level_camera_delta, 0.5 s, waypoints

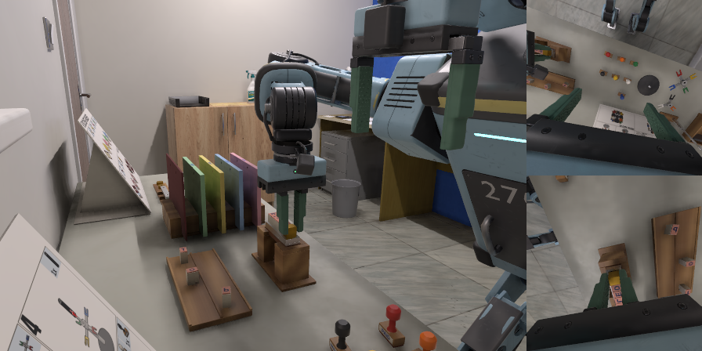R 48 258 613, 0 100 0, -92 0 -39, 19. L 142 52 381, 0 100 0, 46 0 -89, 110. Base. Camera 365, 0 26 97, 100 1 0

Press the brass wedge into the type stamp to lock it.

R500504500500500500481 B500500500
